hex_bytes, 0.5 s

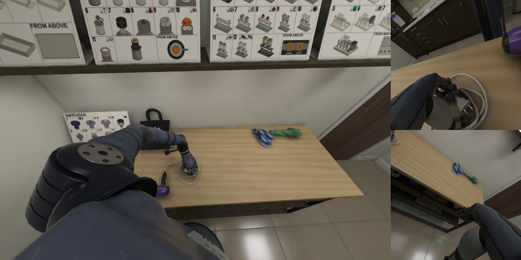R 543 563 -160, 0 100 0, 13 0 99, 96, tips 15 -12 123, 21 106 124, 4 106 125, -13 107 122, -28 104 102. L -53 830 375, -5 100 -5, -58 1 82, 44, tips 15 -18 124, 22 -77 126, 4 -76 125, -12 -71 122, -28 -73 109. Base. Head 37 49. Camera 845, 0 75 66, 100 0 0

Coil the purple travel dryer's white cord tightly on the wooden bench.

8008008008008008000008008008008008008008008008008008008008008008007F882A7FF7A880EC188D88008008007F881580280281180080080C800800800800800800800800800
